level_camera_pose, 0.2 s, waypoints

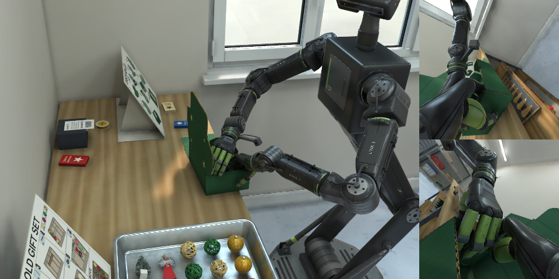R 51 911 1329, -38 72 -58, -1 -63 -77, 0, tips 11 52 118, 22 60 126, 5 63 126, -12 52 121, -27 54 109. L 119 945 1339, -46 89 7, 13 15 -98, 23, tips 15 -28 124, 22 -66 125, 4 -66 125, -13 -67 122, -27 -69 110. Base. Camera 1791, 1 51 86, 100 -2 0
R513728582462572442499437423000t500500500i500500500m500500500r500500500l500500500 L530736585454589507513515402023t500500500i500500500m500500500r500500500l500500500 B500500500

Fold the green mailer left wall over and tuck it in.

R513732583463575444498439420000t509523485i497475488m500483493l500499500 L532731585454589507513515402024
